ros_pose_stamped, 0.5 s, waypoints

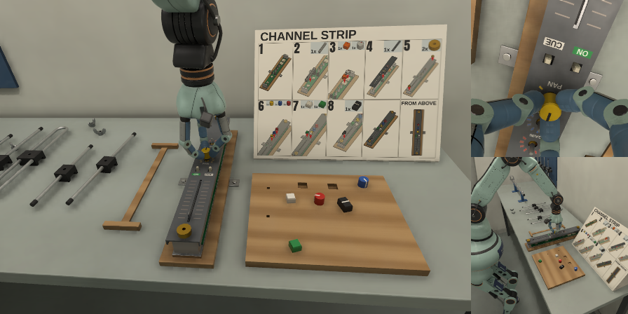R 454 47 65, 0 0 -100, -7 100 0, 12, tips 0 -14 145, 13 7 145, -11 7 146. Base. Camera -7 -227 404, 76 34 -56, 38 -92 -5
pose: {position: {x: 0.4544, y: 0.0466, z: 0.0650}, orientation: {x: 0.037, y: -0.999, z: -0.002, w: 0.000}}
gripper: {position: 0.0117}
thumb: {thumb_x: 0.0000, thumb_y: -0.0136, thumb_z: 0.1453}
index: {index_x: 0.0129, index_y: 0.0074, index_z: 0.1453}
middle: {middle_x: -0.0112, middle_y: 0.0069, middle_z: 0.1461}
base: {forward: 0.0000, left: 0.0000, turn_left: 0.000}

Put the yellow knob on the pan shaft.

pose: {position: {x: 0.4555, y: 0.0465, z: 0.0585}, orientation: {x: 0.037, y: -0.999, z: -0.002, w: 0.000}}
gripper: {position: 0.0000}
thumb: {thumb_x: 0.0000, thumb_y: 0.0059, thumb_z: 0.1338}
index: {index_x: -0.0113, index_y: -0.0056, index_z: 0.1293}
middle: {middle_x: 0.0126, middle_y: -0.0080, middle_z: 0.1283}
